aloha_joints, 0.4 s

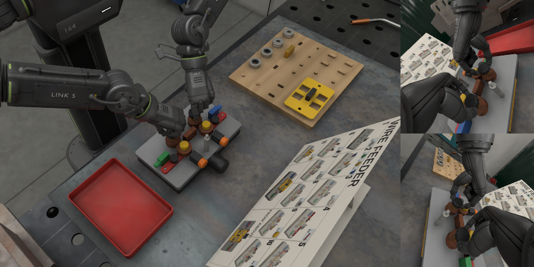R joints 112 35 -125 107 90 -30 19, 514 -53 106, 0 -1 -100, 59 81 -1, 15, tips 13 20 104, 14 58 106, 6 38 53, -8 35 48, -18 34 43. L joints 106 33 -115 113 62 -48 64, 507 33 106, -1 0 -100, -85 52 1, 15, tips 13 -21 104, 14 -59 106, 6 -38 53, -8 -35 47, -18 -35 43. Torso joints 707. Base. Camera 905 -339 778, -41 40 -82, 70 71 0
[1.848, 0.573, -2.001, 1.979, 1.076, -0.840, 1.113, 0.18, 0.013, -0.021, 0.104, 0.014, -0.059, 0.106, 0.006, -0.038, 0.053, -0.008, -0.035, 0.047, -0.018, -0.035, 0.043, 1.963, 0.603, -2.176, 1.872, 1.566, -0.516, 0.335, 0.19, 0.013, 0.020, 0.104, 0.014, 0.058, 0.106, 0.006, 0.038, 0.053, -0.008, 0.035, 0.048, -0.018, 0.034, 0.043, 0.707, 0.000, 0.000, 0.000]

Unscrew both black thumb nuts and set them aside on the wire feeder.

[1.899, 0.297, -2.027, 1.911, 1.134, -1.379, 2.024, 0.00, 0.014, -0.041, 0.097, 0.016, -0.036, 0.097, 0.006, -0.038, 0.053, -0.008, -0.035, 0.048, -0.018, -0.035, 0.043, 1.640, 0.572, -1.775, 1.482, 2.222, -1.056, -1.107, 0.01, 0.014, 0.038, 0.099, 0.016, 0.037, 0.098, 0.006, 0.038, 0.053, -0.009, 0.035, 0.047, -0.018, 0.035, 0.043, 0.708, 0.000, 0.000, 0.000]
